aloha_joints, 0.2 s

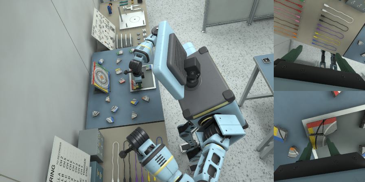R joints 94 82 -80 131 82 -85 56, 349 -367 904, 0 0 -100, -12 -99 0, 48. L joints 143 54 -88 109 115 -108 59, 418 271 1172, -1 0 -100, 0 -100 0, 110. Torso joints 431. Base. Camera 372 616 2158, 1 -59 -80, -97 19 -15
[2.490, 0.944, -1.530, 1.896, 2.015, -1.892, 1.032, 1.00, 1.641, 1.438, -1.394, 2.294, 1.427, -1.479, 0.983, 0.43, 0.431, 0.000, 0.000, 0.000]

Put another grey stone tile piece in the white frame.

[2.489, 0.944, -1.530, 1.896, 2.015, -1.892, 1.032, 1.00, 1.630, 1.437, -1.399, 2.292, 1.414, -1.467, 0.984, 0.35, 0.431, 0.000, 0.000, 0.000]
